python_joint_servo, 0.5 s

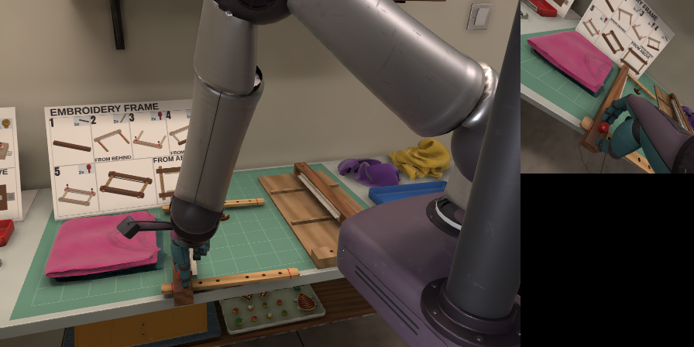R joints -79 59 -26 108 101 -15 -28, 390 337 49, 3 2 -100, 99 -11 3, 31, tips 15 23 124, 23 69 125, 6 70 125, -10 40 66, -22 39 59. Torso joints 770. Base. Camera -244 441 538, 85 -35 -40, -37 -93 2
arm.servo_j([-1.381, 1.026, -0.447, 1.887, 1.754, -0.259, -0.494])
arm.gripper.move(0.031)
arm.move_thumb(0.015, 0.023, 0.124)
arm.move_index(0.023, 0.069, 0.125)
arm.move_middle(0.006, 0.070, 0.125)
arm.move_ring(-0.010, 0.040, 0.066)
arm.move_little(-0.022, 0.039, 0.059)
torso.move(0.770)
base.move(0.000, 0.000, 0.000)

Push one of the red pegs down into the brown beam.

arm.servo_j([-1.360, 0.983, -0.430, 1.900, 1.776, -0.279, -0.548])
arm.gripper.move(0.030)
arm.move_thumb(0.015, 0.024, 0.124)
arm.move_index(0.024, 0.070, 0.126)
arm.move_little(-0.021, 0.039, 0.059)
